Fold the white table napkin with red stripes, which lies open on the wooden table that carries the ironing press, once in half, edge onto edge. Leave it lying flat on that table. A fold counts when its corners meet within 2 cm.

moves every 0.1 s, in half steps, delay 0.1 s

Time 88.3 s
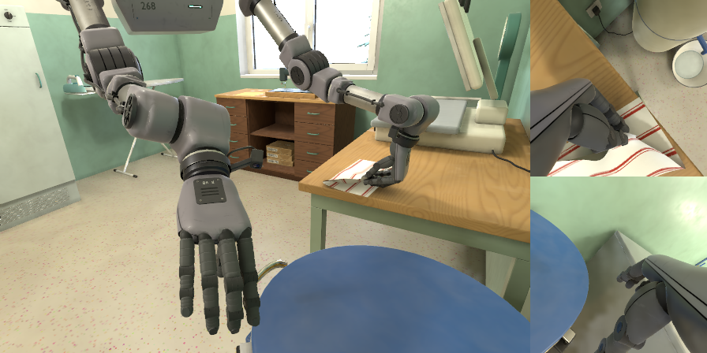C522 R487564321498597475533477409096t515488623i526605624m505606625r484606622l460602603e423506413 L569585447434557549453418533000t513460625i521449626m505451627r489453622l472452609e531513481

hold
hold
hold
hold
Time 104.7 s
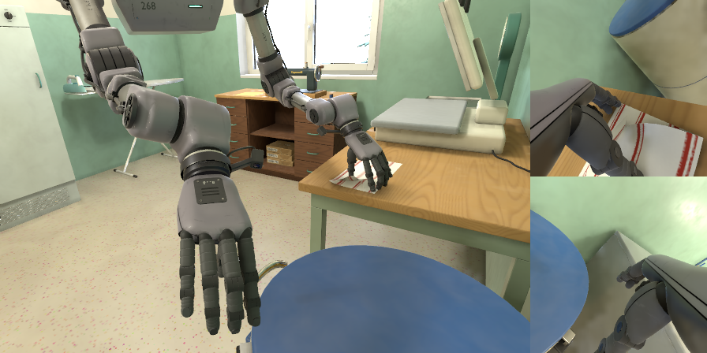C522 R488564321498597475533477409096t515488623i526605624m505606625r484606622l460602603e423506413 L568589454512599502461503592096t514509623i526398626m505397625r484397622l461402605e509525542

L501502495497500499500t502506498
L501502495t501500500i500498499
L503504494t500496502
L503504494t500493503
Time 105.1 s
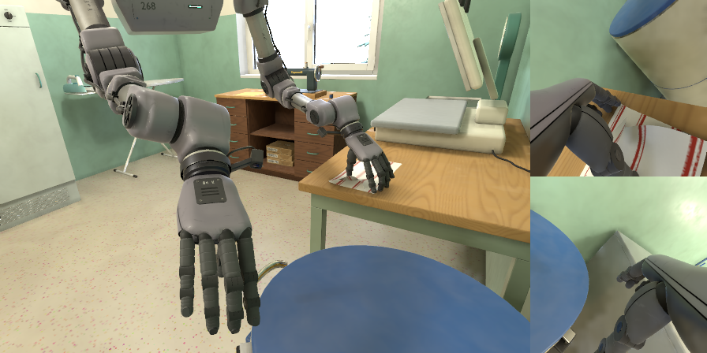C522 R488564321498597475533477409096t515488623i526605624m505606625r484606622l460602603e423506413 L568589454513599501461504592096t515518620i526397625m505395625r484395622l460399603e509526541

L501504495t500492503
L501506495t500491503i500496499
Lt501490503i501495498
L501504497t501490503i501494498
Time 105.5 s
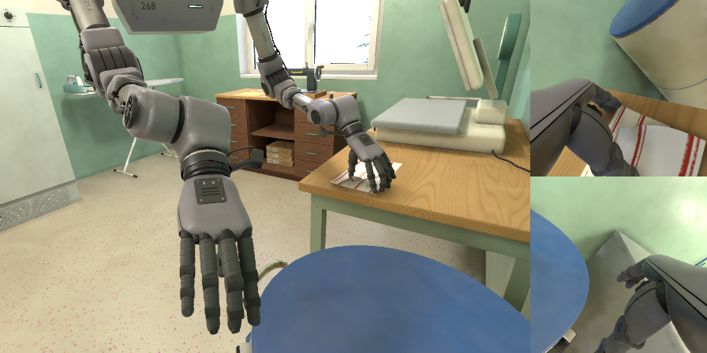C522 R488564321498597475533477409096t515488623i526605624m505606625r484606622l460602603e423506413 L569589452512599501461503592096t514516622i526398626m505395625r484395622l460399603e509526539

Lt501489503
L499504498t502489503
Lt502489503i500501500
Lt502490503
Lt502490503
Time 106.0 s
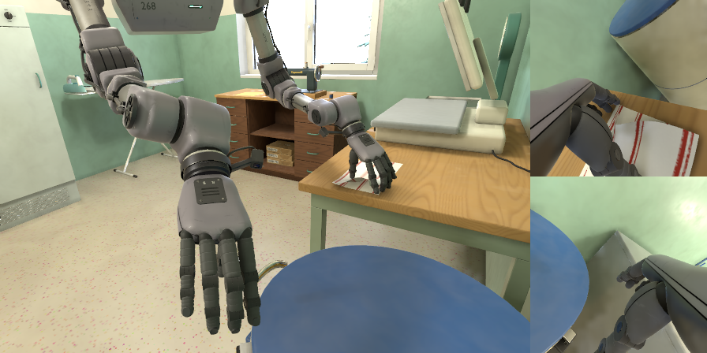C522 R488564321498597475533477409096t515488623i526605624m505606625r484606622l460602603e423506413 L569589452512599502461503592096t514511623i526395624m505395625r484395622l460399603e509526539

hold
L497504499t503491502
Lt503492502
hold
Lt503495501
L500504500t503496500
Lt503497500
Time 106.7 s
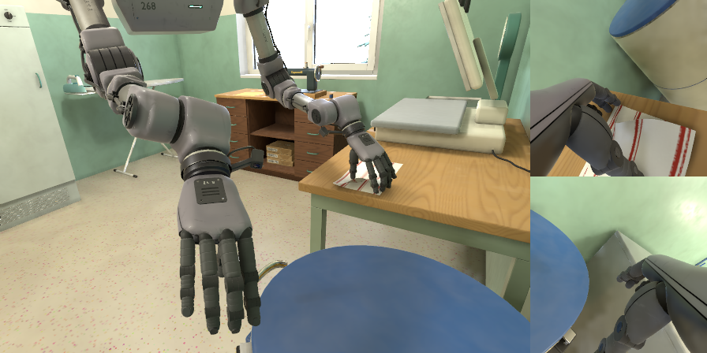C522 R488564321498597475533477409096t515488623i526605624m505606625r484606622l460602603e423506413 L569589452512599502462503592096t515508624i526395624m505395625r484395622l460399603e509526539

Lt502499500
L497504499
hold
hold
L498506501
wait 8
Lt501498500
hold
hold
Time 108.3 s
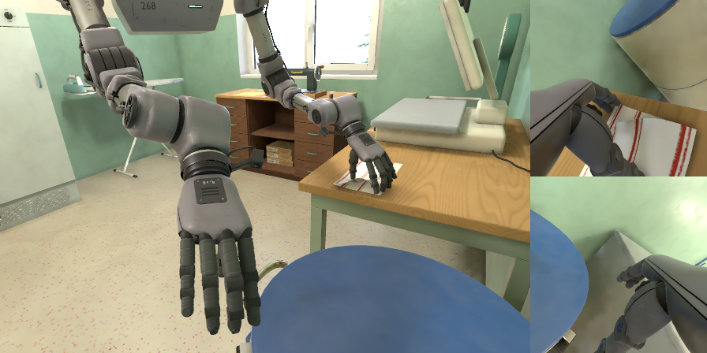C522 R488564321498597475533477409096t515488623i526605624m505606625r484606622l460602603e423506413 L569589452512599502462503592096t516509623i526395624m505395625r484395622l460399603e509526539

hold
hold
hold
hold
hold
hold
hold
Lt501498501
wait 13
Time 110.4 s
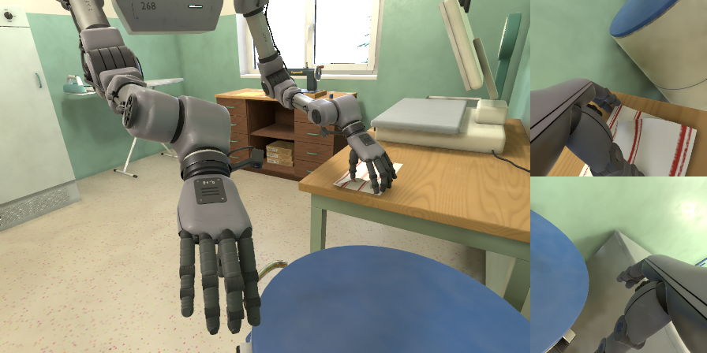C522 R488564321498597475533477409096t515488623i526605624m505606625r484606622l460602603e423506413 L569589452512599502461503592096t515508623i526395624m505395625r484395622l460399603e509526539

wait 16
Lt500499500
hold
hold
L498506501
hold
hold
Lt501498500
L498504501
L500498500500500500500t500491503i499506501m500502500r500501500l500501500
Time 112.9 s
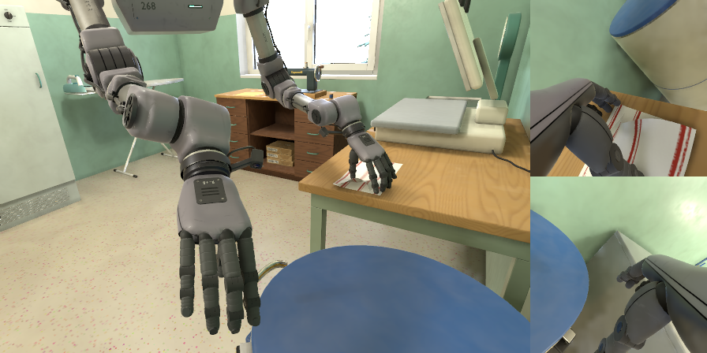C522 R488564321498597475533477409096t515488623i526605624m505606625r484606622l460602603e423506413 L569589452512599502461503592096t515509623i526395624m505395625r484395622l460399603e509526539

L500490500t500489502i499509501m500506500r500504500l501503502
L501482502497500499500t500487501i499511501m500509500r501508500l501505503
L501476506497502499500t500491499i499510500m500510500r501510499l501507504
L503472510498506501500t500493499i499510500m500511500r501510499l501507503
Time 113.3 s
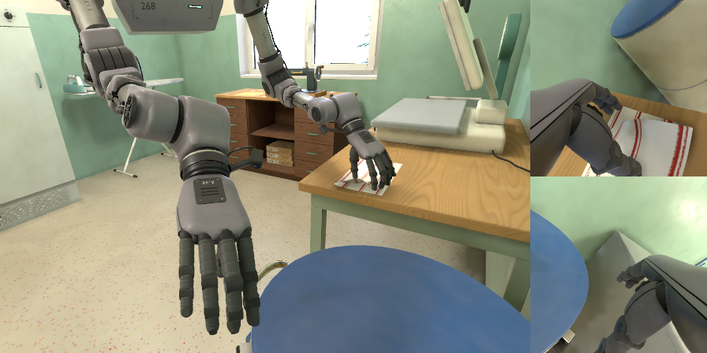C522 R487564321498597475533477409096t515488623i526605624m505606625r484606622l460602603e423506413 L569586452512599501461503592077t515496625i525406626m505402625r485401622l461402606e510526540

L506472510499512503500t500492500i499511500m500511500r501510500l502507503
L507478512499518503500t500493500i499511500m500511500r501510500l501507502
L509484516499520503500t500494500i500505500m500511500r501511500l502508501
L509488516499520503500i500504500m500505500r500505500l501505500
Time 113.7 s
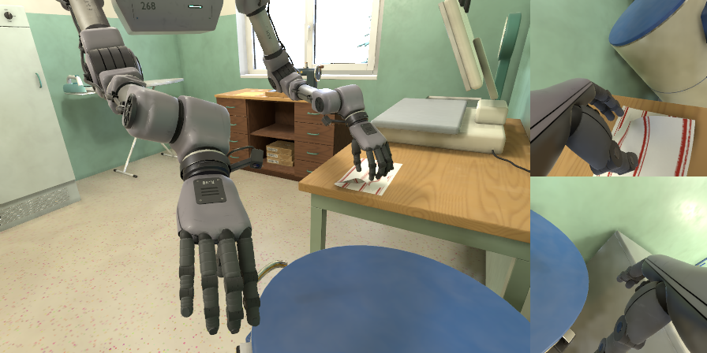C522 R487564321498597475533477409096t515488623i526605624m505606625r484606622l460602603e423506413 L570581455511599500472504596053t515487624i523420626m505418625r486416622l464415610e518520547

L509492516500520504500t500501500i500501500m500499500r500505500l501504500
L508496514500520504500t500497500i500504500m500500499r500503500l501504500
L508500514500520504500t499500500i500501500m500502500r500501500l500501500
L508504514500522504500t500498500i500501500m500501500r500502500l501502500
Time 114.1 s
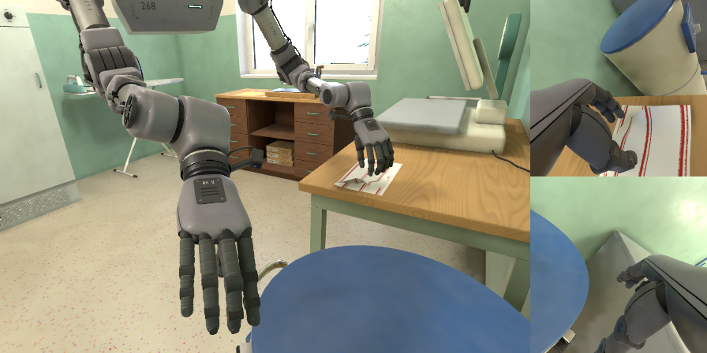C522 R488564321498597475533477409096t515488623i526605624m505606625r484606622l460602603e423506413 L572580458508600498486503599049t515485624i523423626m505419625r486420622l465420610e525514551

L507506512499520503500t500494499i500503499m500502500r500501500
L507508508499518503500t500499500i500499500
L502510503499512503500t500501500
L501508502499506503500
